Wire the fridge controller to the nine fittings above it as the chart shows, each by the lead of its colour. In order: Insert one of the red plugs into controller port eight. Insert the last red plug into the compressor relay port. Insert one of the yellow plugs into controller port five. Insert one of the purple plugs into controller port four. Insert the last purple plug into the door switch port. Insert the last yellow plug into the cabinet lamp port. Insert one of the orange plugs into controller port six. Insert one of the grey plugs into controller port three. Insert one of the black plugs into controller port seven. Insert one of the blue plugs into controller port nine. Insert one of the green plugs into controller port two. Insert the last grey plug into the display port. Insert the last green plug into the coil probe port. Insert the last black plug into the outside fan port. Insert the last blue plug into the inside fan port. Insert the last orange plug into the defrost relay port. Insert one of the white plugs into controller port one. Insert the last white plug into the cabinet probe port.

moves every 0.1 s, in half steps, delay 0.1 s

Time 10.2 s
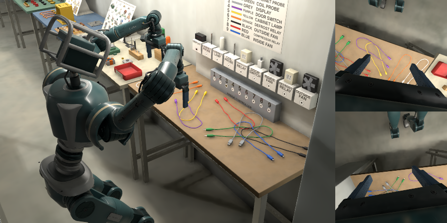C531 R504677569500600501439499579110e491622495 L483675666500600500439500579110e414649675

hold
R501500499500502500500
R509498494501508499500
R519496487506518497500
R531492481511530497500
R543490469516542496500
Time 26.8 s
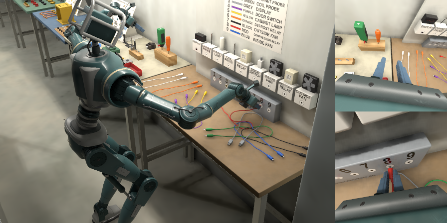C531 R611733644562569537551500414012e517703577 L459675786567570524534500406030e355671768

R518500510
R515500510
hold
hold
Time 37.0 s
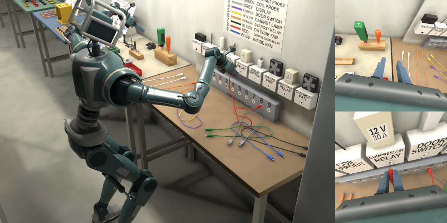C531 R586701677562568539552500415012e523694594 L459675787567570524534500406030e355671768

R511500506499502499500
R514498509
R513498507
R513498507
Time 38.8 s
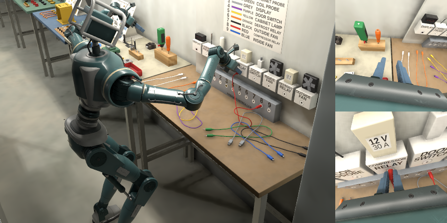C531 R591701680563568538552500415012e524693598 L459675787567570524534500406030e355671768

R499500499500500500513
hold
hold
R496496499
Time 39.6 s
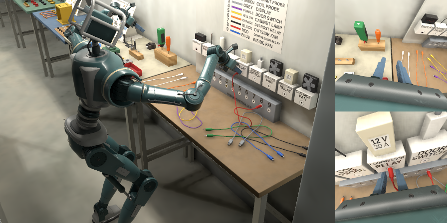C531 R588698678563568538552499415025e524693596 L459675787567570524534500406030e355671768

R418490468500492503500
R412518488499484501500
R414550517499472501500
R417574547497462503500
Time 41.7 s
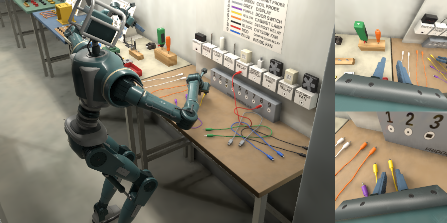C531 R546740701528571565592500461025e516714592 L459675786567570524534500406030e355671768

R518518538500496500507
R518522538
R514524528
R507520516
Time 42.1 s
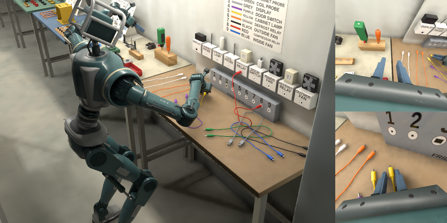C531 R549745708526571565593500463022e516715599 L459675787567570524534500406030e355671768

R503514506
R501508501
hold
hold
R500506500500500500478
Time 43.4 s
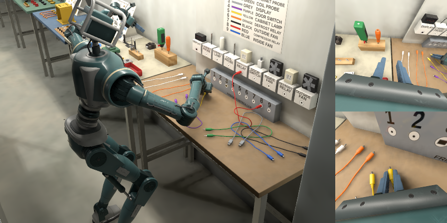C531 R550744709527571565593500463012e516715601 L459675787567570524534500406030e355671768

R500460500
R500472500
hold
hold
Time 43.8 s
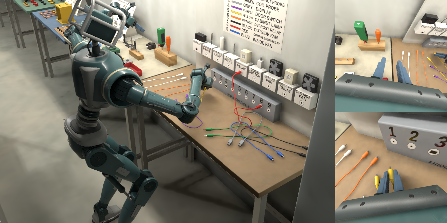C531 R550737709527571565593500463012e518712602 L459675787567570524534500406030e355671768

hold
R501488499
R503476492500504500500
R509466469500514500500
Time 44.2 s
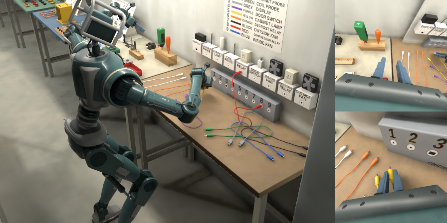C531 R550734709527571565592500462012e518711601 L459675787567570524534500406030e355671768

R516462442503524500500
R528466411503536500500
R539474392501544499500e497486422
R555480388501550499500e495484426
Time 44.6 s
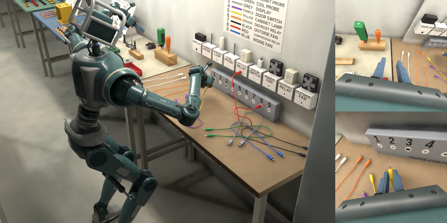C531 R556727691543569558580500440012e518709588 L459675787567570524533500406030e355671768

R571484395503550497500
R582494418501544499500
R584506443500538497500
R578520480500524497500
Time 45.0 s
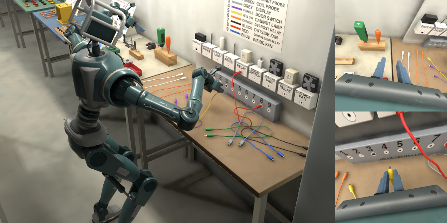C531 R570725674559568544559501420012e517707581 L459675786567570524533500406030e355671768

R568530509501512499500
R555530522500504500500
R539524523
R524514516
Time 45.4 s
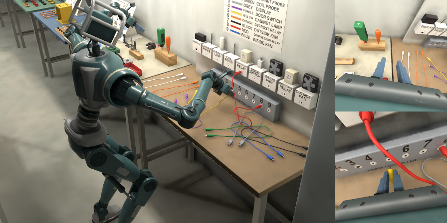C531 R584731675563568538552500414012e518708586 L459675787567570524534500406030e355671768

R511508509
R504504504
hold
hold
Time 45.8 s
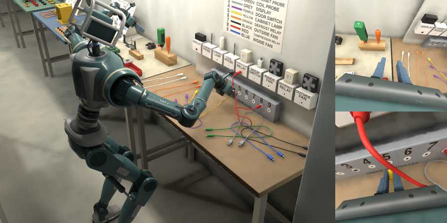C531 R586733677563568539552500415012e518709590 L459675787567570524534500406030e355671768

hold
R507500507499500501500
R513502513497502503500
R514502511
R513500510
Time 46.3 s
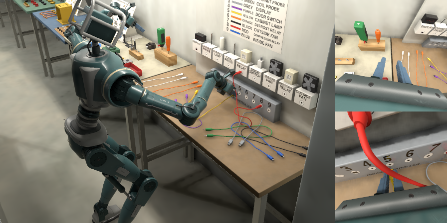C531 R588733679562569537551500414012e519708593 L459675787567570524534500406030e355671768

R513500507
R514500509
R515498513
R518498513
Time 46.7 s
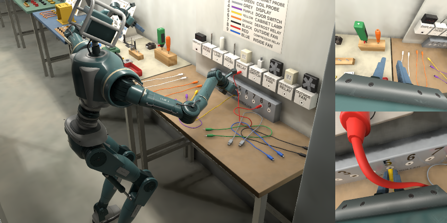C531 R590733680562570537551500414012e519708595 L459675786567570524533500406030e355671768

hold
hold
hold
R503498503
R499498501
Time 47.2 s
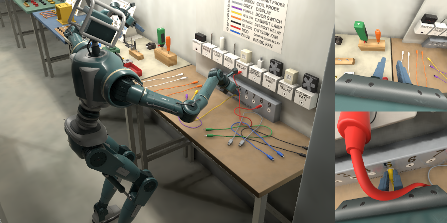C531 R591733680562570537551500414012e519707596 L459675786567570524534500406030e355671768

R497498500
hold
hold
R496496501500498500514
R496496501500500500513
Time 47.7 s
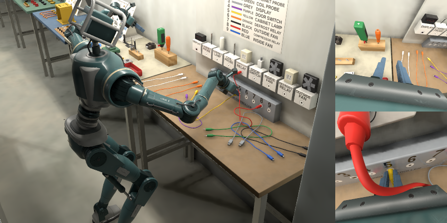C531 R591733680562569537551500414012e519708596 L459675787567570524534500406030e355671768

hold
R501500499500500500500
R501502499
R494494494
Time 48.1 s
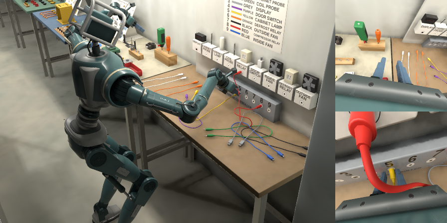C531 R591733680562569537551500414025e519708596 L459675787567570524534500406030e355671768

R485484490
R468470478
R448460470500498500500
R424460465500492500500
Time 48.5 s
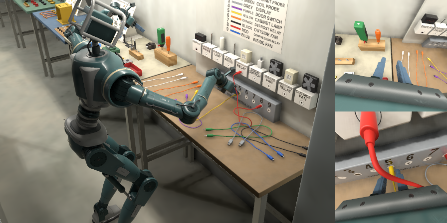C531 R587729678562569537551500414025e519707592 L459675787567570524533500406030e355671768

R404466471500484500500
R387484493500466503500
R377500520500450503500
R372512541497438503500
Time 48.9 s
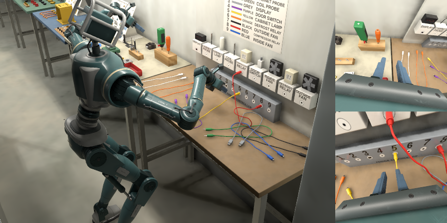C531 R564722674554569548566500425025e516706577 L459675786567570524533500406030e355671768

R368518551497430503500e496498484
R369520552499428501500
R375522552499430501500
R392534550499440501500
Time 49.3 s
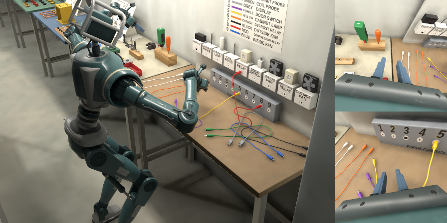C531 R537726684525570567594499466025e516707576 L459675787567570524534500406030e355671768

R419544540500456503500
R450552529500474503500
R479552518500488500500
R493540510
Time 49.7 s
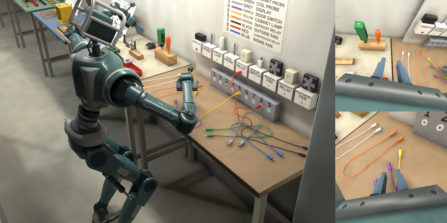C531 R523734691506571570600500492025e515711579 L459675787567570524534500406030e355671768

R500520503
hold
R500502500
hold
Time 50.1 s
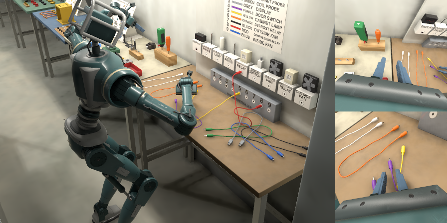C531 R522740693505571571600500494025e514713580 L459675787567570524534500406030e355671768

hold
R500504511500498500500
R501510524500498500497
R502518540500498500507
R502524545500498500500
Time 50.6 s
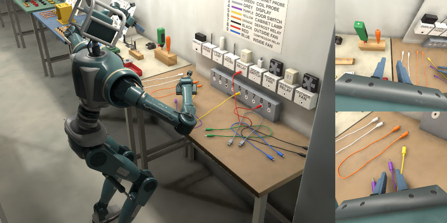C531 R522741695504571571600500495022e514714582 L459675786567570524534500406030e355671768

R502526537
R501524524
R500516511
R500510503
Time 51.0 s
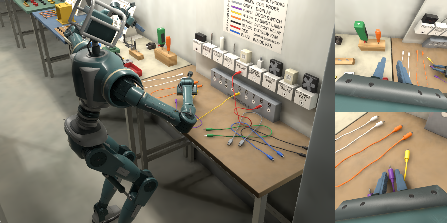C531 R522747703503571570600500496022e514717590 L459675787567570524534500406030e355671768

R500506500
hold
hold
R500506500499500501478
hold
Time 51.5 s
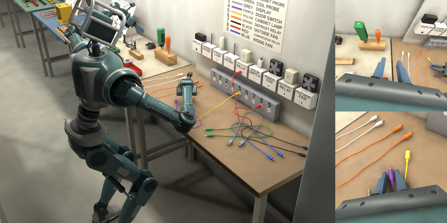C531 R522747703503570571600500496022e514718590 L459675786567570524533500406030e355671768

hold
hold
hold
hold
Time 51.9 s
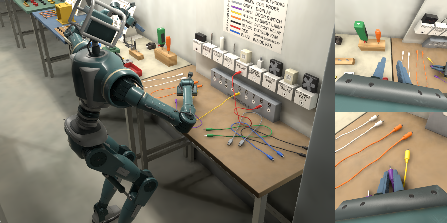C531 R523747703503571571600500496012e514717590 L459675786567570524534500406030e355671768

R497500500
R497492500
R500476500
R501456501
R500454500
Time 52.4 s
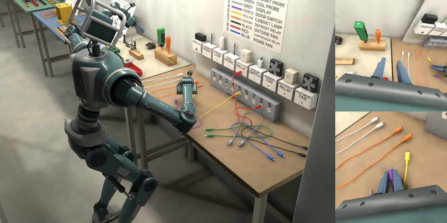C531 R522743703503571570600500496012e514717591 L459675787567570524534500406030e355672768

R500464500
R501480499
hold
hold
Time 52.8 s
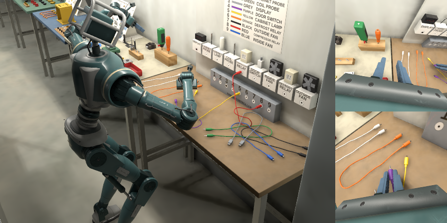C531 R522737703503571571600500496012e516714591 L459675787567570524534500406030e355671768

hold
R503490500500502500500
R510478496500506500500
R530468485500520500500
R554464472500536500500
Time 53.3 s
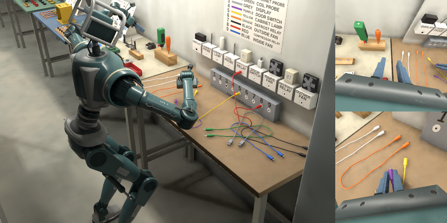C531 R523735703504571570600500494012e517713591 L459675787567570524534500406030e355671768

R585466459500554500500
R607476446500568500500
R617482439500576497500
R620488439500576497500e503490500
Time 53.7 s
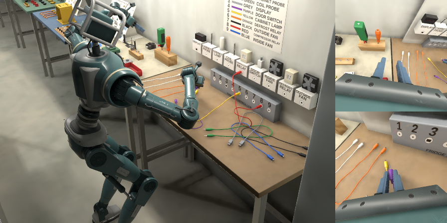C531 R543727693534571562588501452012e517710587 L459675787567570524533500406030e355671768

R614494450499568499500e507490516
R605504467500556500500
R589520494500536500500
R573530515499518499500
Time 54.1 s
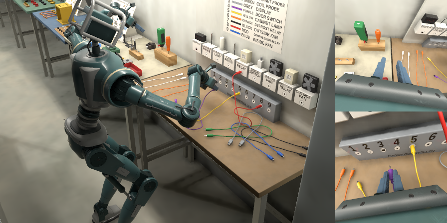C531 R566727683558571541557501418012e518709592 L459675787567570524534500406030e355671768

R555532525499508499500
R539526526
R524516519
R511508509
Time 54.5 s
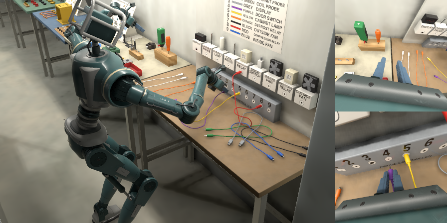C531 R577732687560571537552500415012e519710598 L459675787567570524534500406030e355671768

hold
R500502503
hold
hold
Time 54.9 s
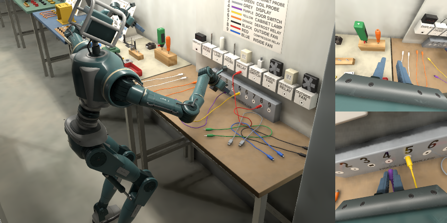C531 R578733688560571537552500415012e519710599 L459675787567570524534500406030e355671768

R507498504
R511498509499500501500
R513498510
R510498507
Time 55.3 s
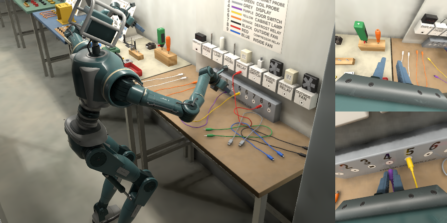C531 R580733690560571537552500415012e519709602 L459675787567570524534500406030e355671768

R508500506
R510500504
R507500504
hold
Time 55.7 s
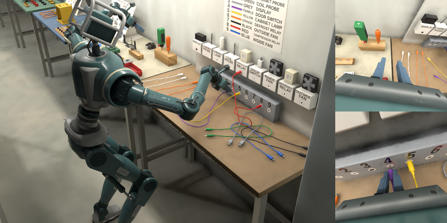C531 R582733691560571536552500415012e519708603 L459675786567570524533500406030e355671768

hold
R506500506
R513500510
R515500513
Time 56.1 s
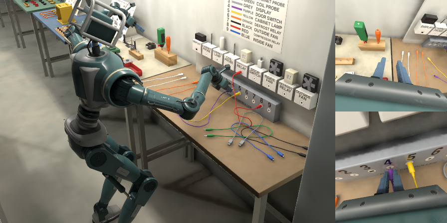C531 R583733691560572536552500415012e519708605 L459675786567570524534500406030e355671768

R515500513
R514500511
hold
hold
hold
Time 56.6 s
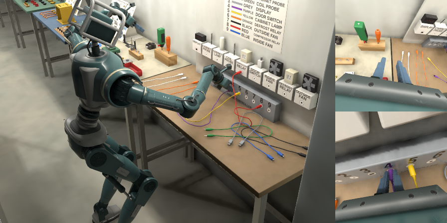C531 R584733692559572536552499415012e519707606 L459675786567570524533500406030e355671768

R503500503
R497500500
hold
R496500501
hold
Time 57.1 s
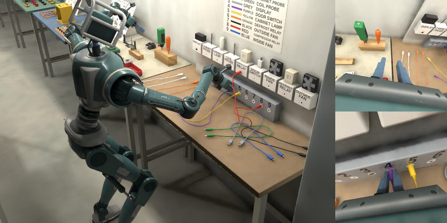C531 R584733692560571536552500415012e519708605 L459675787567570524534500406030e355671768

hold
R496500501500500500515
R496500501500500500513
hold
hold
